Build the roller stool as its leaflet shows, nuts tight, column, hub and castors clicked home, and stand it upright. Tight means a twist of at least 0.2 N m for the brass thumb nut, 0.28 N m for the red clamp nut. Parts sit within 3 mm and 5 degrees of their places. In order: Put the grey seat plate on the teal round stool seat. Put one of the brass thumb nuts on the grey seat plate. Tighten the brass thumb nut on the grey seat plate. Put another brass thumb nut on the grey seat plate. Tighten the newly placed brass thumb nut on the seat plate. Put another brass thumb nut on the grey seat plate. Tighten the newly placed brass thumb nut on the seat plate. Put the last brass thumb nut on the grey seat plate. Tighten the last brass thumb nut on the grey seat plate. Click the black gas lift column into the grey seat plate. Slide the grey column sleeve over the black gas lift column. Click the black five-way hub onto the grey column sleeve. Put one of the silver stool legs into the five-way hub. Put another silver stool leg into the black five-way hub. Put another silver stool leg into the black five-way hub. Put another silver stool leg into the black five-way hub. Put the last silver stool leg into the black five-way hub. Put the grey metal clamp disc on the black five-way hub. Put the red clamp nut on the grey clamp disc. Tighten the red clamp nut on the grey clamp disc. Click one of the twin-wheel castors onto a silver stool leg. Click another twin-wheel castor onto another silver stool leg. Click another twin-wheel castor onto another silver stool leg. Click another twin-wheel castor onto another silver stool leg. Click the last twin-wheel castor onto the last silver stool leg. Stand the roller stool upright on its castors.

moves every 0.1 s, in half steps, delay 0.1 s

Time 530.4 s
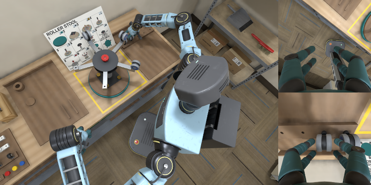C569 R506752467478593529422500438046t518469630i519531631m481531631r481469631e577665417 L454685260500600500530500595045t518530631i519469631m481469631r481531631e483655194

hold
hold
Rt500505500i500494500m500494500r500506500
Rt500511500i500488500m500488500r500512500
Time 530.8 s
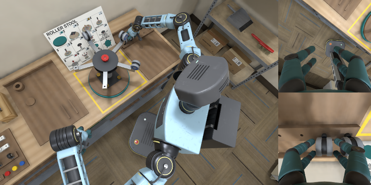C569 R506753467477593529422500438046t518469630i519531631m481531631r481469631e577665417 L454685260500600500530500595045t518530631i519469631m481469631r481531631e483655194

Rt500511500i500488500m500488500
Rt500511500i500489500m500489500r500511500
Rt500506498i500488496m500488496r500511496
Rt500514495i500475490m500475490r500524491
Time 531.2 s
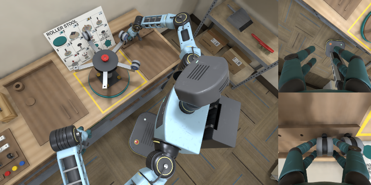C569 R506753466477593529422500438033t518476632i519525632m481525632r481475632e577665417 L454685260500600500530500595045t518530631i519469631m481469631r481531631e483655194

R500500500t500521491i500466483m500466483r500533484
hold
Ri500468485m500468485
Rr500532485
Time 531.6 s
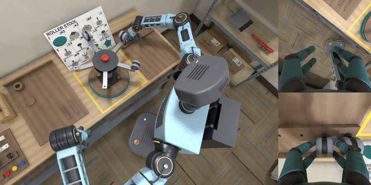C569 R506753467477593529422500438031t518476631i519524631m481524631r481476631e577665417 L454685260500600500530500595045t518530631i519469631m481469631r481531631e483655194

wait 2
R502488499
R501474497
R498450494502498499500
R491428488502494499500
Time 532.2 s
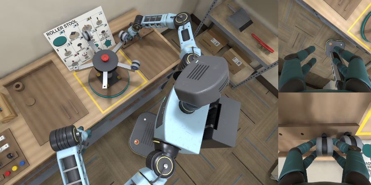C569 R506750466477593529422500438031t518476631i519524631m481524631r481476631e579664417 L454685260500600500530500595045t518530631i519469631m481469631r481531631e483655194

R474406474501486502500
R454386454501478502500
R438376441501470502500
R430370433502466499500
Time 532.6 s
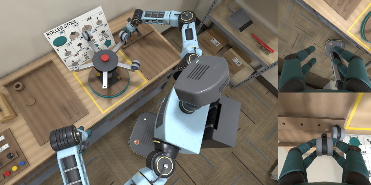C569 R501736462474593527427500431031t518476631i519524631m481524631r481476631e582662417 L454685260500600500530500595045t518530631i519469631m481469631r481531631e483655194

R427368430500464500500
R426366428500464500500e470466499
R426366426501464502500e459460499
R426366426501464502500
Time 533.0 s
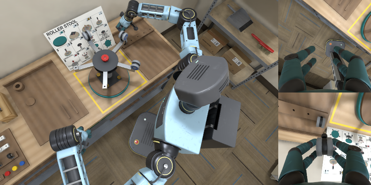C569 R489714450469593522442501418031t518476631i519524631m481524631r481476631e580658417 L454685260500600500530500595045t518530631i519469631m481469631r481531631e483655194

R426368426501464502500
R426370426501462502500
R423380421501462502500
R423394414501464502500
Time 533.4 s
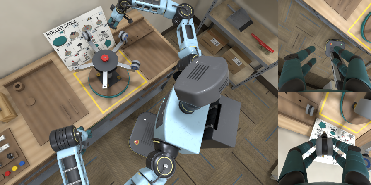C569 R475690437464592515464501407031t518476631i519524631m481524631r481476631e570649415 L454685260500600500530500595045t518530631i519469631m481469631r481531631e483655194

R423414403501464502500
R422432395501464502500
R423454386501464502500
R422472378499464503500e427476469
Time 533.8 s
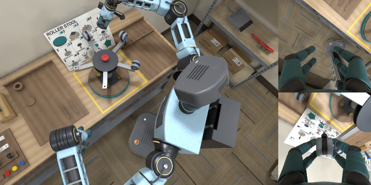C569 R461677420461592507484501401031t518476631i519524631m481524631r481476631e557644412 L454685260500600500530500595045t518530631i519469631m481469631r481531631e483655194

R421490370499464503500e426480465
R420504362499464503500
R420512357499464503500
R420516357499464503500
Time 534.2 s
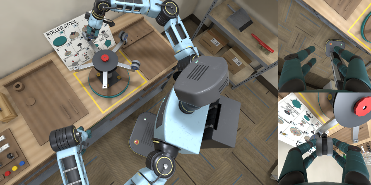C569 R449677400460592500502501400031t518476631i519524631m481524631r481476631e548641407 L454685260500600500530500595045t518530631i519469631m481469631r481531631e483655194

R420516357499464503500
R420516357500464504500
R421518361500466504500
R428522372500468504500
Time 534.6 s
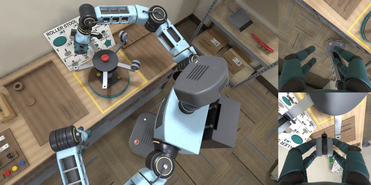C569 R434680373460591491525501403031t518476631i519524631m481524631r481476631e530642394 L454685260500600500530500595045t518530631i519469631m481469631r481531631e483655194

R450526406499476503500
R472530446
R492524480
hold
